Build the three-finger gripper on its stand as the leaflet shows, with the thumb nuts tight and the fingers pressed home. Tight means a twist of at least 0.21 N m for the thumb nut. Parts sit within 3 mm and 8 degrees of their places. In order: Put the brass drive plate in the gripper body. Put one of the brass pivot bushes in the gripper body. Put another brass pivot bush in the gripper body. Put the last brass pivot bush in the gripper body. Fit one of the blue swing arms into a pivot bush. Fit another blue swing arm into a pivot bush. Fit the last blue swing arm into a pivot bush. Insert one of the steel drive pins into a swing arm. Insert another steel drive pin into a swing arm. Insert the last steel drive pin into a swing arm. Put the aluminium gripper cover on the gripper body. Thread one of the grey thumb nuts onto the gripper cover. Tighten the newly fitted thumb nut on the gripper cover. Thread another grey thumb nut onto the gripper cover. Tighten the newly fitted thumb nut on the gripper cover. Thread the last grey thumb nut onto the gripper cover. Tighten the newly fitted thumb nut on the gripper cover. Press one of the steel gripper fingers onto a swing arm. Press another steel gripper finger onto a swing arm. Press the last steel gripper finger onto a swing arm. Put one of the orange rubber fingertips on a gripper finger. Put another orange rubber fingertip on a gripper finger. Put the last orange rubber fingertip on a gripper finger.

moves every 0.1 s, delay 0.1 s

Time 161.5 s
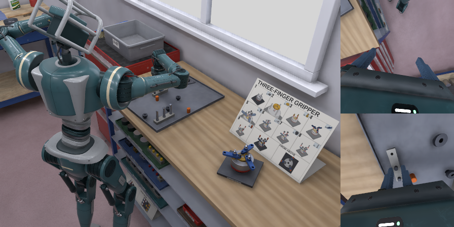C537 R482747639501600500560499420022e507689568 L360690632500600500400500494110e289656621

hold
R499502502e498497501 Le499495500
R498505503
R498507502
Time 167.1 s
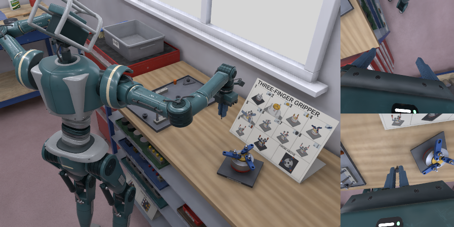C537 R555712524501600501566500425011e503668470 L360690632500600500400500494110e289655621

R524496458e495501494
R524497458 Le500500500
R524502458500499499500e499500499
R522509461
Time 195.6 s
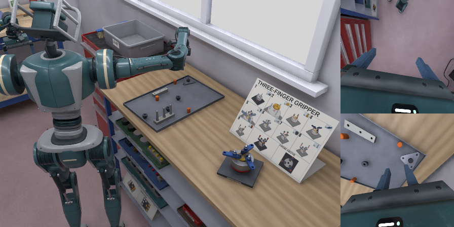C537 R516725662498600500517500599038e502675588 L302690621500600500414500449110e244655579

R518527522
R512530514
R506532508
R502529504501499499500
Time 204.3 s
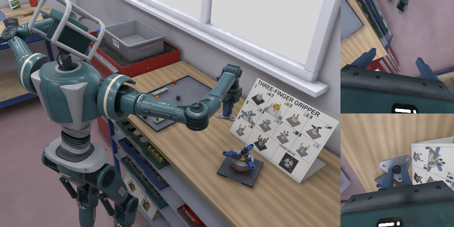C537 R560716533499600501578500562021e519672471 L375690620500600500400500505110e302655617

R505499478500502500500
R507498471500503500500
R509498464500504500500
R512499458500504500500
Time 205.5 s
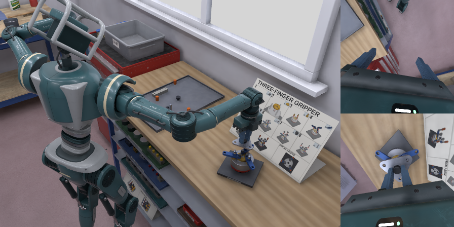C537 R571719488499600501587500550021e506668451 L375690620500600500400500505110e302655617

R500509499
R500504500
hold
hold
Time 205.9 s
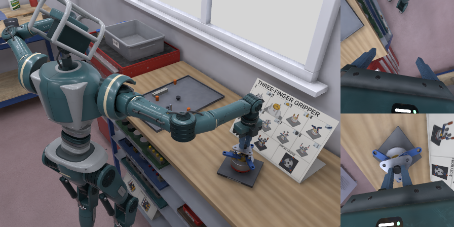C537 R571724487499600501588500548021e505668451 L375690620500600500400500505110e302655617

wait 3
R500500500
R501500499
R501501499
hold
R500502500
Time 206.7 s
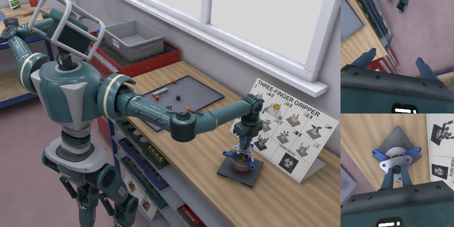C537 R572724487499600501588500548021e506668451 L375690620500600500400500505110e302655617

R500503500
hold
R500501500
R500501500
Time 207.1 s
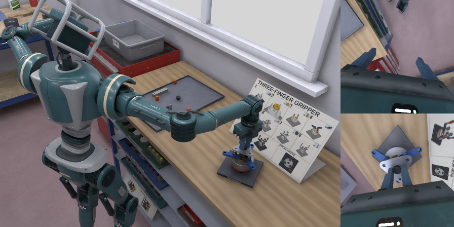C537 R572725487499600501588500548021e506668451 L375690620500600500400500505110e302655617

R500502500
hold
R500501500
R500501500
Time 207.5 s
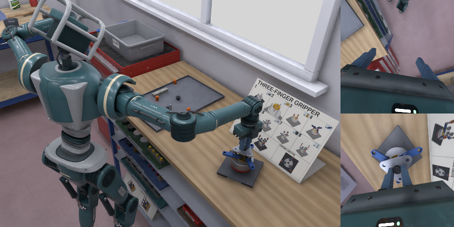C537 R572726487499600501588500548021e506668451 L375690620500600500400500505110e302655617

R500502500
R500503501
R500503501
R500503500
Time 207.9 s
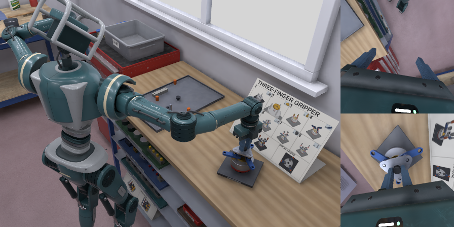C537 R572727487500600501588500548021e506668451 L375690620500600500400500505110e302655617

R500503499
R500503499
R500503499
R500503499
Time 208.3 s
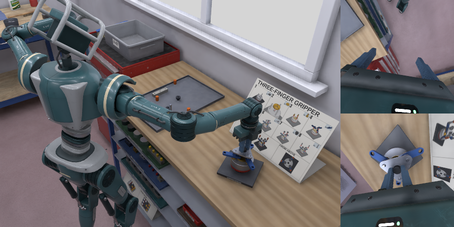C537 R572728487500600501588500548021e506668451 L375690620500600500400500505110e302655617

R500503500
R500503500
R500503500
R500503500
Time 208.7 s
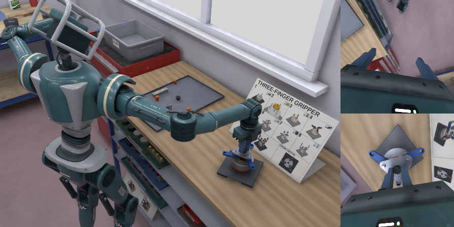C537 R572729487500600501588500548021e506668451 L375690620500600500400500505110e302655617

R500504500
R501500500500500500500
R500500500
hold
hold
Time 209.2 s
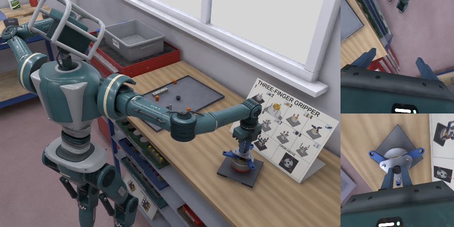C537 R572729487500600501588499548021e506668451 L375690620500600500400500505110e302655617

hold
hold
R500500500500500500515
R500501500500500501511
hold
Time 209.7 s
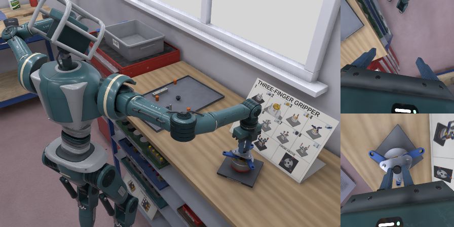C537 R572729487500600501588499548029e506668451 L375690620500600500400500505110e302655617

hold
hold
hold
R500496500
R500492501
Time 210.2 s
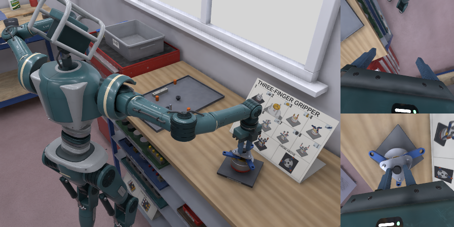C537 R572729487499600501588500548032e506668451 L375690620500600500400500505110e302655617

R500485501
R499478502
R496473508
R492472516
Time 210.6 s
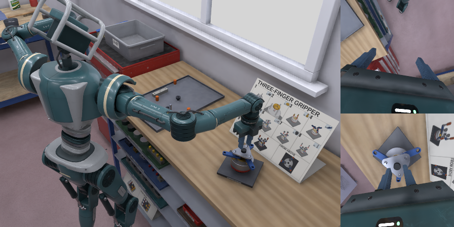C537 R571721488499600501588500548032e506667451 L375690620500600500400500505110e302655617

R487482528
R482494538
R479500542
R477502542500500500506
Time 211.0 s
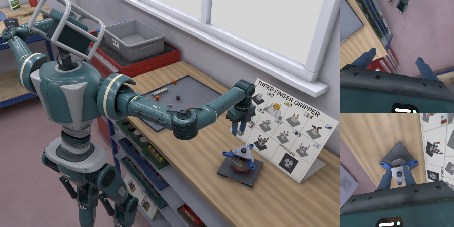C537 R565715501499600501588500548032e507667453 L375690620500600500400500505110e302655617

R477503541
R477504540
R479505542
R481505544
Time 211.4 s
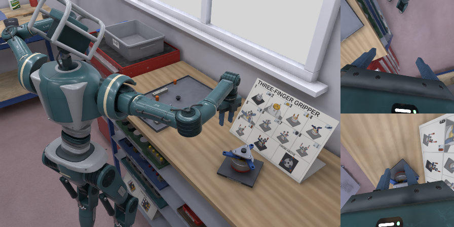C537 R555716520500600501588500548038e511668458 L375690620500600500400500505110e302655617

R481504544
R480503542
R480503542
R480504543
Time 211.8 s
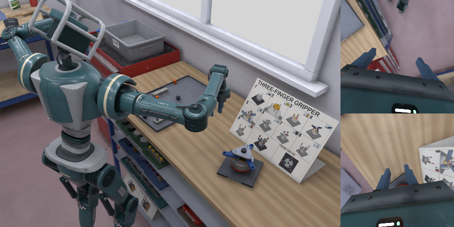C537 R546718539500600501588500548038e517671468 L375690620500600500400500505110e302655617

R480504543
R480503542e510505533
R480504541
R481505541
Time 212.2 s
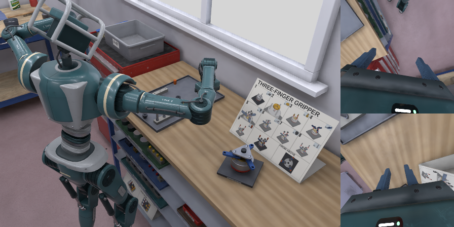C537 R538719558500600501588500548038e523675483 L375690620500600500400500505110e302655617

R480505541
R480503543e503504539
R480503543
R481503542
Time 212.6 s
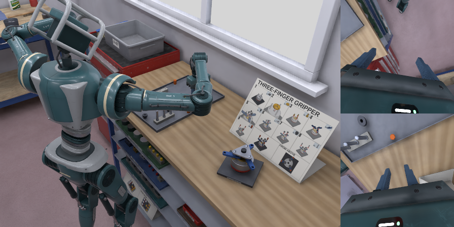C537 R529722577500600501588500548038e525678501 L375690620500600500400500505110e302655617

R480505541
R480505541
R479504542
R479503543
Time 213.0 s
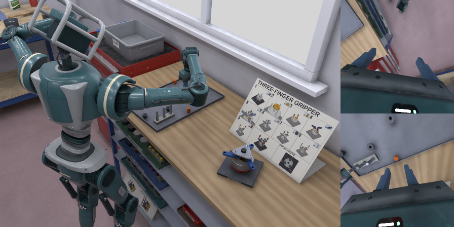C537 R520723596499600501588500548038e523680519 L375690620500600500400500505110e302655617

R479504543
R479507541
R481517537
R485526533
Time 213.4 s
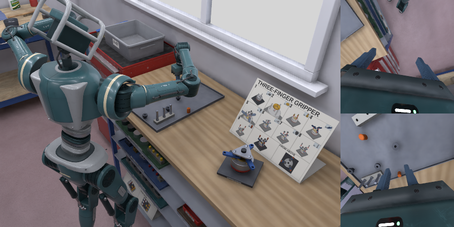C537 R511726615499600501588500548038e516681538 L375690620500600500400500505110e302655617

R491534521
R496536509
R499532502
R500525501
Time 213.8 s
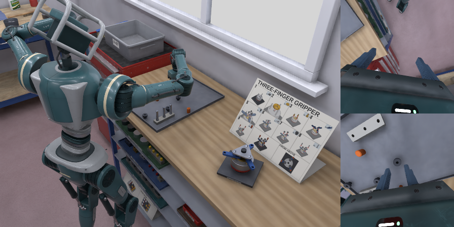C537 R507741623499600501588500548038e510686547 L375690620500600500400500505110e302655617

R500517500
R500509500
R501504500
hold
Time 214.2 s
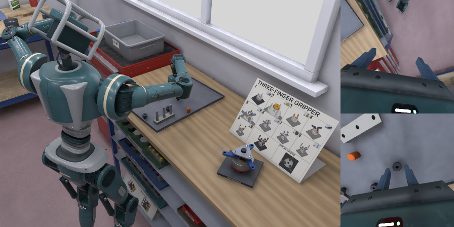C537 R507747623499600501588500548038e509690548 L375690620500600500400500505110e302655617

R500500500
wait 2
R500501500
R499503500
R499506500
R499508500
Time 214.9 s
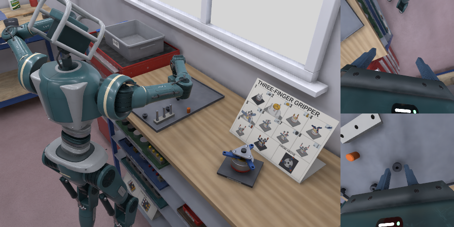C537 R507748623499600501588500548038e509690548 L375690620500600500400500505110e302655617

R499509500
R499509500
R500506500
R500503501
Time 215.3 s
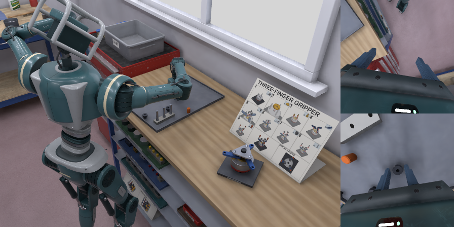C537 R507752623499600501588500548038e508692548 L375690620500600500400500505110e302655617

hold
R500501500
R500500499500500500462
hold
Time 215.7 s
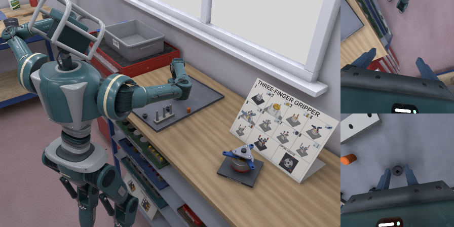C537 R507753623499600501588500548037e508692548 L375690620500600500400500505110e302655617

R500500500
hold
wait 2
R500497500
R500492500
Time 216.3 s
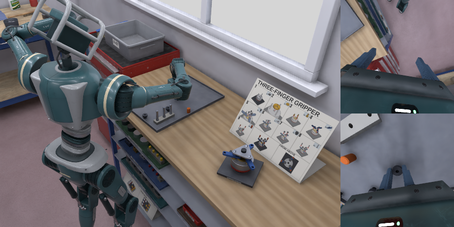C537 R507753623500600501588500548026e508692548 L375690620500600500400500505110e302655617

R500484500
R499477499
R500468500
R501461500
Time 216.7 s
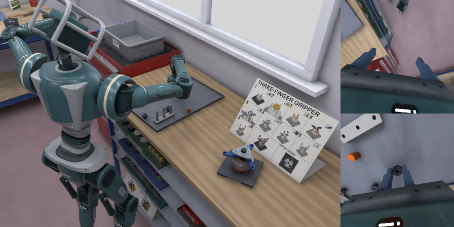C537 R507746623500600501588500548026e509689547 L375690620500600500400500505110e302655617

R503457495
R505458489
R510466478500500500500
R516476467
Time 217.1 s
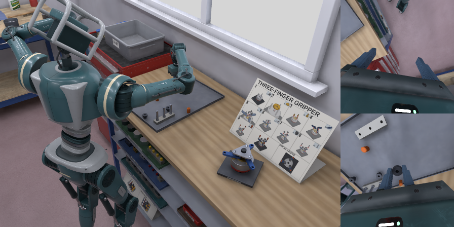C537 R508728620500600501588500548026e512681545 L375690620500600500400500505110e302655617

R520486460
R521493458
R521497457
R521497456
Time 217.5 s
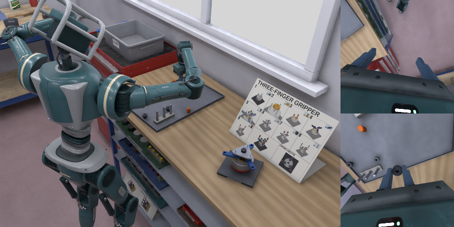C537 R516721604500600502588499548026e520679529 L375690620500600500400500505110e302655617

R521497456
R521498457
R522498457
R522496457
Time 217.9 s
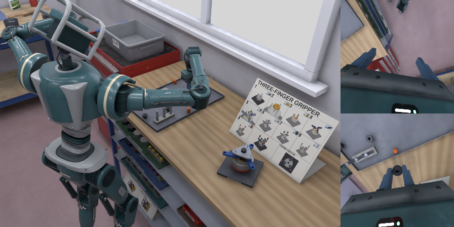C537 R525719584500600502588499548026e525678510 L375690620500600500400500505110e302655617

R522496457
R523496457
R524496458
R523496458
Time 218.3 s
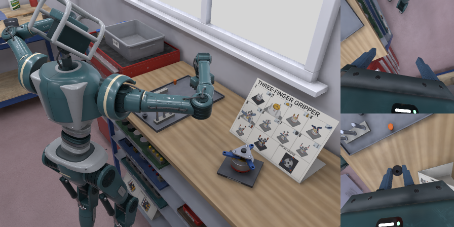C537 R535718565500600502588499548026e524676491 L375690620500600500400500505110e302655617

R521497457
R520497457
R520497457
R521496457
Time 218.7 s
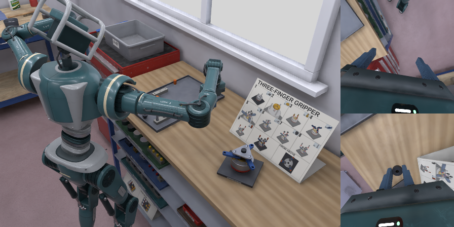C537 R544716546500600501588500548026e520673475 L375690620500600500400500505110e302655617

R521496457
R520496457
R520497457
R521497458
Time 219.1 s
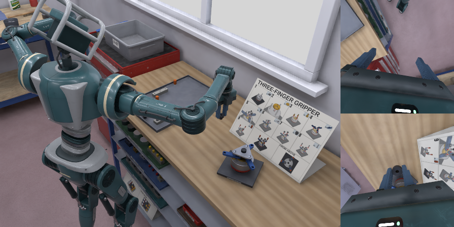C537 R553715526499600501588500548026e514670462 L375690620500600500400500505110e302655617

R521496458e489499484
R521495458
R521495457
R521496456
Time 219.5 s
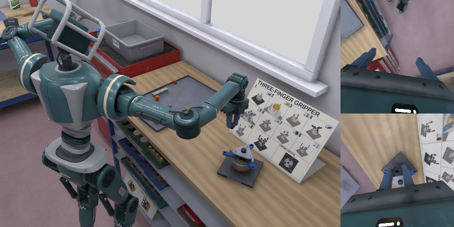C537 R563713507499600502588500548026e509668455 L375690620500600500400500505110e302655617

R521497456
R521498457
R519505462
R515513469
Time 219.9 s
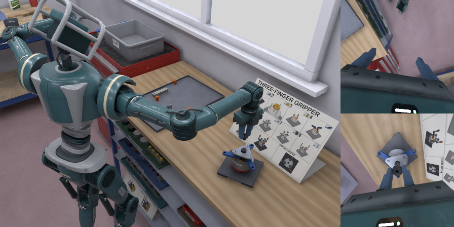C537 R572712487499600502588500548026e506667452 L375690620500600500400500505110e302655617

R508520482e499504498
R503522493
R501517500
R500511500
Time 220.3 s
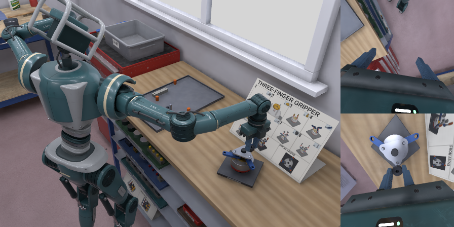C537 R576720478500600501588500548026e506667451 L375690620500600500400500505110e302655617

hold
hold
hold
R500500501
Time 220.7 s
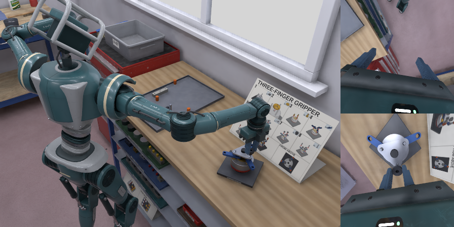C537 R576722479500600501588500548026e506668451 L375690620500600500400500505110e302655617

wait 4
R500499502
R500500503
R500501502
R500502501
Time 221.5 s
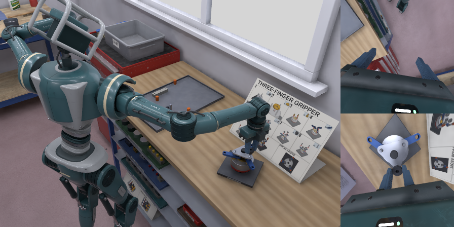C537 R576722479500600501588500548026e506668452 L375690620500600500400500505110e302655617

R499503500
R499503500
R500502500
R500501500
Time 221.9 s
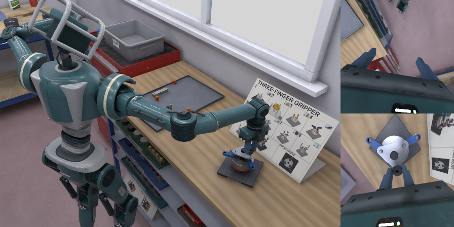C537 R576724480500600501588500548026e506668452 L375690620500600500400500505110e302655617

R500501500
R500501500
R500501500
R500502500
